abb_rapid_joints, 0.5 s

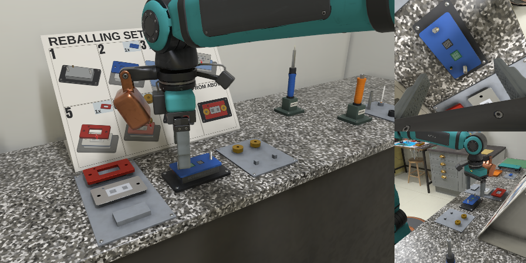R joints -26 -1 99 0 81 -59, 591 261 970, 0 0 -100, -100 8 0, 92. Camera 81 338 1228, 90 -19 -40, -22 -97 -3
MoveAbsJ [-26.3,-0.5,99.3,-0.1,81.3,-59.1], vmax, fine, tool0;
g_MoveTo 92.2;

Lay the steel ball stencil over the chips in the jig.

MoveAbsJ [-35.3,2.3,96.8,-0.1,80.7,-8.6], vmax, fine, tool0;
g_MoveTo 103.7;
